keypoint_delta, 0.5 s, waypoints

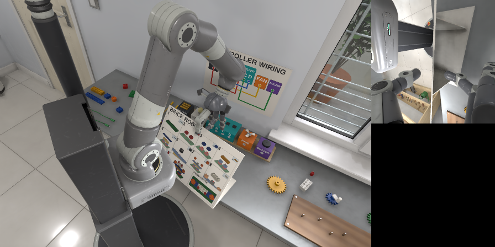R 112 737 650, -34 87 -36, 59 50 63, 55, tips 0 -41 167, 30 121 161, 0 37 169, -30 125 157. Base. Camera 992, 3 73 68, 100 -5 0

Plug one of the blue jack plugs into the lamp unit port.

R493518494512512513487490487t500509494i500503498m500485489r500499501 B500500500
